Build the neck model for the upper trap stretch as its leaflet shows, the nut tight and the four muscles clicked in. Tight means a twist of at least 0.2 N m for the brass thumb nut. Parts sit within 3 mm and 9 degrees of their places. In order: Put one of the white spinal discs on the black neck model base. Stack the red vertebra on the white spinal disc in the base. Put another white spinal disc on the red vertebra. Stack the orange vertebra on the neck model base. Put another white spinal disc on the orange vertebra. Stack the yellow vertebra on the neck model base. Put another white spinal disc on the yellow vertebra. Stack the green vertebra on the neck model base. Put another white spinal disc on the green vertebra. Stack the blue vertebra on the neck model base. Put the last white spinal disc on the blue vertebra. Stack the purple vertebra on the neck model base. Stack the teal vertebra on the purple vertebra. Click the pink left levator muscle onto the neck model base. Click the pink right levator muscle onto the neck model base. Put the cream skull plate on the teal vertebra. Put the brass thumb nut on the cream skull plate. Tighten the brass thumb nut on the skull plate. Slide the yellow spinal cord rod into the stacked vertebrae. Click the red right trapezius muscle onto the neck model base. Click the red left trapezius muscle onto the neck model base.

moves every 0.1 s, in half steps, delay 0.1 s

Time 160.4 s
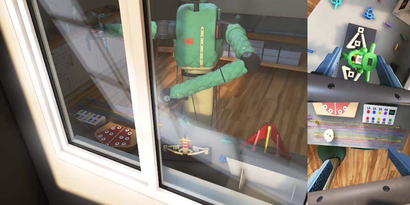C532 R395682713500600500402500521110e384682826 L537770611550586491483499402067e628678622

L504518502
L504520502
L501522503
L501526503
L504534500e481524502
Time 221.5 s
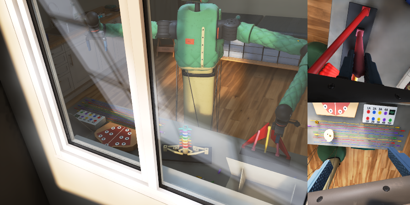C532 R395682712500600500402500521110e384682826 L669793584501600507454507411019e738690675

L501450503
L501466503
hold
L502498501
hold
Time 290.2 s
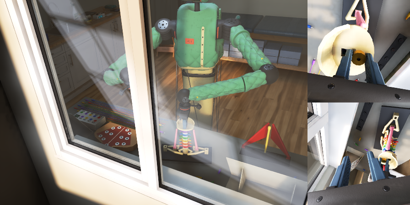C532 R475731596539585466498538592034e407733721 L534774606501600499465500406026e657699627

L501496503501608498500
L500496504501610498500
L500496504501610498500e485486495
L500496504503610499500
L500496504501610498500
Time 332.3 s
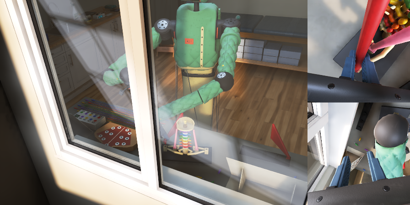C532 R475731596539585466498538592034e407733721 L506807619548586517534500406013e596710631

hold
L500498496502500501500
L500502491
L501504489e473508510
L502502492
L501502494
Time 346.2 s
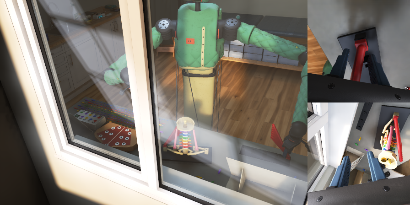C532 R476730596539586466498538592034e407734721 L686819580491599512417499444037e735700675

hold
L499496502500500500462
hold
hold
hold
hold
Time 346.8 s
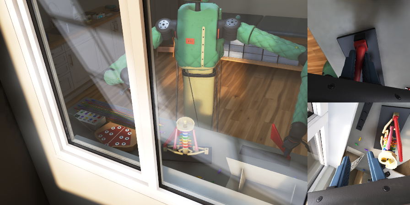C532 R476730596539586466498538592034e407734721 L686819580491599512417499444014e735700674

hold
L498486504
L498470504e493492490
L498454504e497486492
L499444502e500482496
L498454504
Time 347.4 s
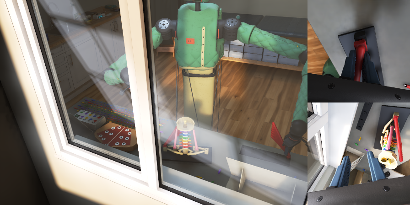C532 R476730596539586466498538592034e407733722 L686815580490599512417499444013e736697675

hold
L498492504
hold
hold
L481482509
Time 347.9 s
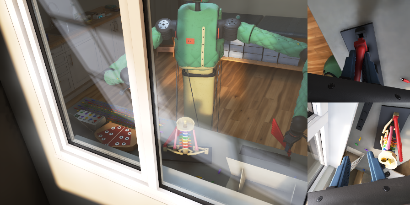C532 R476730596539586466498538592034e407734721 L686809580491599512417499444013e738695676

L455466517500498500500
L422460526502494501500
L395462533502490501500
L379470534502488501500e469504462
L372476534504488500500e462504454
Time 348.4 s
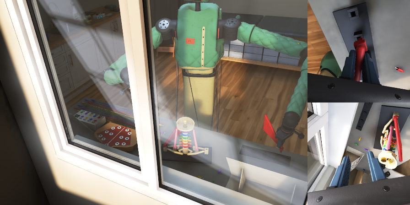C532 R476730596539586466498538592034e407734722 L671803584490599512420499440013e737694676

L370484533504488500500e454514448
L368488534504488502500e451520449
L367490536504488502500e447520447
L369492536504488502500e444518445
L372494538501490503500e439522446
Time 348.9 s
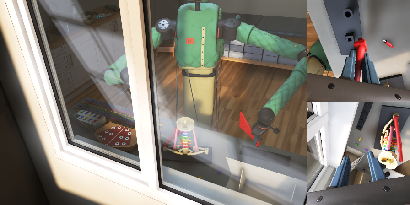C532 R476730596539586466498538592034e407733721 L637800592489598513427501432013e729696666

L369496541501490503500e437524447
L369498541501492503500e427526442
L372502538501494503500
L371506535501494503500
L374512535501494503500e414536447
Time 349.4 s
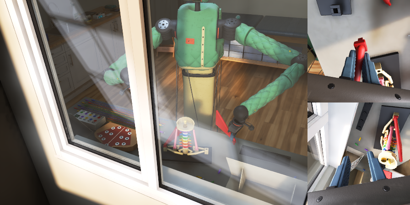C532 R476730596539586466498538592034e407733721 L603800602486598513433501426013e714700654

L385514529e416534453
L401516525499498502500e420532459
L431518521499498502500e438528472
L459518517499498502500e457522483
L482510510
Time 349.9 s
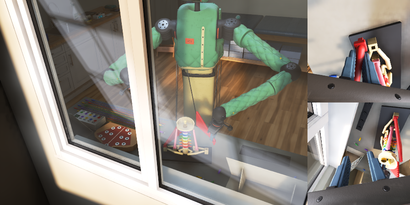C532 R475731596539585466498538592034e407733721 L575805608485598513435500424013e696708643

hold
hold
hold
hold
hold
L504498502
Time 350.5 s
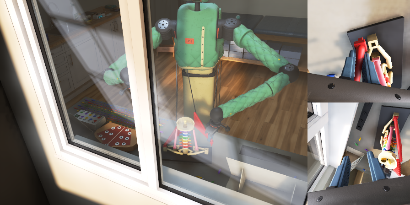C532 R475730596539585466498538592034e407733722 L573806609484598513436500423013e694709642

L504498500
hold
hold
hold
L490500498
L477502492502498501500
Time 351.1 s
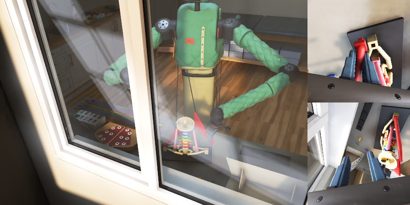C532 R475730596539585466498538592034e407733722 L573806609484598513436500423013e694709643

L472504489
L475504488
L482502492
L488500497
L494498499
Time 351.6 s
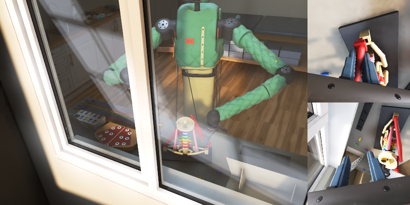C532 R475731596539585466498538592034e407733721 L567808606484598514437501423013e688711640

L494498499
L493500497
L493502497
L496506498
L499506502
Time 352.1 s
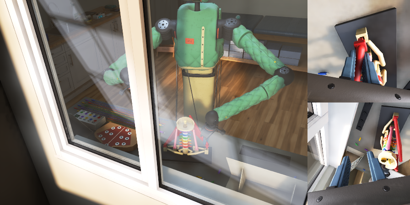C532 R475730596539585466498538592034e407733722 L565809605484598514437500423013e686712639

L501508503
L501506503
L504504502
hold
hold
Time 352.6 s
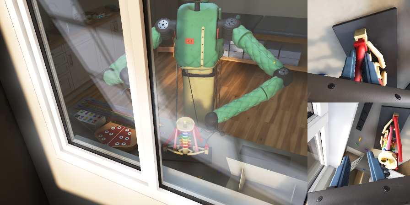C532 R475730596539585466498538592034e407733722 L564811605484598513436500423013e685713639

hold
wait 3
L501506503
L503514503
L503518503e482512496
L504514502502498501500e485508495
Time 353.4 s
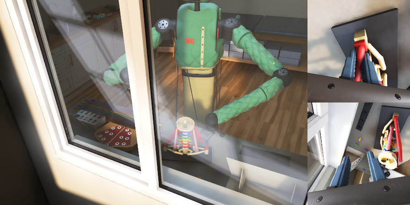C532 R475731596539585466498538592034e407733722 L565813605484598513436500423013e685714639

L502512501
L504508502
hold
hold
hold
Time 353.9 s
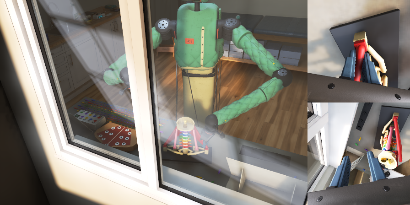C532 R475730596539585466498538592034e407733721 L564815605483598513437499422013e684714639

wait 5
L504500502
L504496502
hold
hold
hold
hold
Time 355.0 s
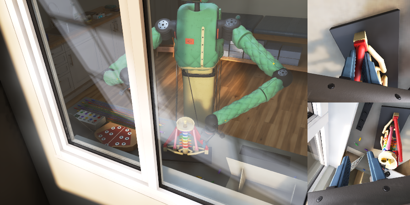C532 R475731596539585466498538592034e407734721 L564815605483598513437499422013e685714639

hold
hold
hold
hold
hold
hold
hold
L504494502
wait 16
L502496501500500500500
hold
hold
hold
L504496502500500500514
hold
hold
L501498503
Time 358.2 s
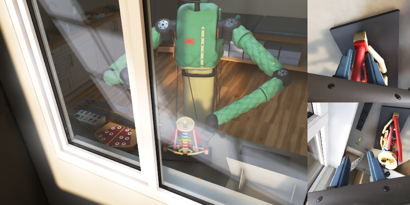C532 R475731596539585466498538592034e407734721 L565815605483598513437499422027e685714639

L502490501
L507468499502500501500
L516438494
L528414491
L541402492500500500540e532452502
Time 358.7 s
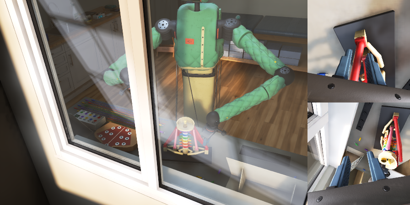C532 R475731596539585466498538592034e407734721 L567807604483598513437500422027e687712640

L553408494500500500540
L556424497501500498540
L546446501503500499540
L529464500500500500519
L515482500
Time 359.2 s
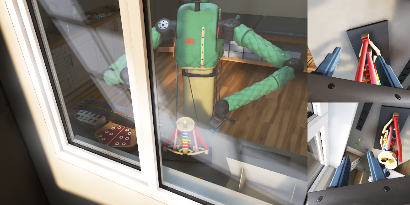C532 R475730596539585466498538592034e407734722 L578788603483598513437500422067e699700643

hold
hold
hold
hold
hold
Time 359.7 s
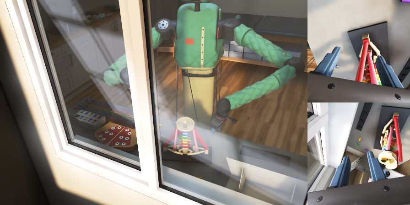C532 R475731596539585466498538592034e407734721 L579787602483598513437500422070e701699644

hold
hold
hold
hold
hold
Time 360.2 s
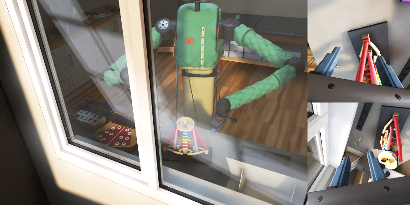C532 R475730596539585466498538592034e407734721 L579787602483598513437500422070e701699644

done
